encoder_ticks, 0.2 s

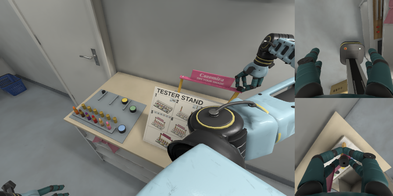R joints 65 131 -86 64 -69 84 -35, 20 -755 217, 0 0 -100, -84 54 0, 0, tips 19 -8 126, 19 4 125, -19 18 131, -19 -18 130. L joints 49 47 -67 119 -117 96 -24, 383 149 62, 0 0 -100, 0 -100 0, 112, tips 19 66 131, 19 -66 131, -19 -66 131, -19 66 131. Torso joints 754. Base. Head -50 45. Camera 103 -66 607, 45 -55 -70, -77 -64 0
2790,3537,1071,2773,1263,3002,1649,0,19,-8,126,19,4,125,-19,18,131,-19,-18,130,2608,2578,1287,3406,712,3137,1772,112,19,66,131,19,-66,131,-19,-66,131,-19,66,131,754,0,0,2048,1475,2555

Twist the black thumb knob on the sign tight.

2757,3569,1059,2812,1298,2978,2059,0,19,-3,124,19,-6,120,-19,-8,118,-19,8,118,2608,2579,1288,3406,713,3137,1771,112,19,66,131,19,-66,131,-19,-66,131,-19,66,131,753,0,0,2048,1474,2555
